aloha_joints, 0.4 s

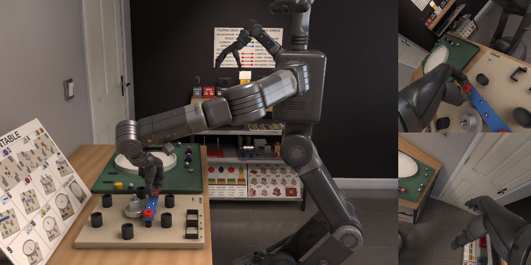R joints 76 87 -33 135 -88 95 -133, 305 -329 353, 0 0 -100, 100 0 0, 96, tips 15 -12 123, 21 106 124, 4 106 125, -13 107 122, -28 104 102. L joints 78 71 -97 60 132 -85 -112, 389 505 71, 0 0 -100, 5 100 0, 17, tips 15 -30 124, 24 -62 125, 6 -62 125, -10 -43 56, -22 -42 51. Torso joints 362. Base. Camera 40 1368 524, 23 -93 -28, -97 -24 1
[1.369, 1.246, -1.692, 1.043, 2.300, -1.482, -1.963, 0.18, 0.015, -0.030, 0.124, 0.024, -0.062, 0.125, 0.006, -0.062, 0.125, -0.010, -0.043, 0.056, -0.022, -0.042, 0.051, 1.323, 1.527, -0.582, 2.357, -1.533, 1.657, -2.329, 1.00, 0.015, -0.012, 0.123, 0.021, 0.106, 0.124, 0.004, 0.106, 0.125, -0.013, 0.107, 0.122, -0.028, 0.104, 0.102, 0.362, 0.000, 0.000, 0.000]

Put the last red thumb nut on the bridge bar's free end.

[1.444, 1.136, -1.811, 0.928, 2.269, -1.642, -2.238, 0.03, 0.015, -0.050, 0.118, 0.022, -0.052, 0.122, 0.007, -0.054, 0.121, -0.010, -0.043, 0.056, -0.021, -0.041, 0.051, 1.323, 1.521, -0.575, 2.354, -1.532, 1.666, -2.329, 1.00, 0.015, -0.012, 0.123, 0.021, 0.106, 0.124, 0.004, 0.106, 0.125, -0.013, 0.107, 0.122, -0.028, 0.104, 0.102, 0.361, 0.000, 0.000, 0.000]
